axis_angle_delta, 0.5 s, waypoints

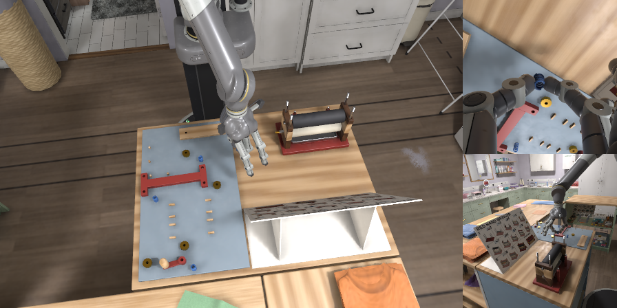R 527 61 122, 1 0 -100, 87 50 1, 8, tips 0 -18 174, 30 95 176, 0 14 176, -30 98 175. Base. Camera 1158 -5 1055, -54 4 -84, 13 99 -4

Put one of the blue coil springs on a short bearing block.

position: -2.8 11.0 8.7; rotation: 0.14 0.99 0.00 0.3; gripper: 0.0; thumb: 0.0 2.0 -0.9; index: 0.0 0.0 0.0; middle: 0.0 -3.1 -1.6; ring: 0.0 -0.4 0.2
base: 0.0 0.0 0.0
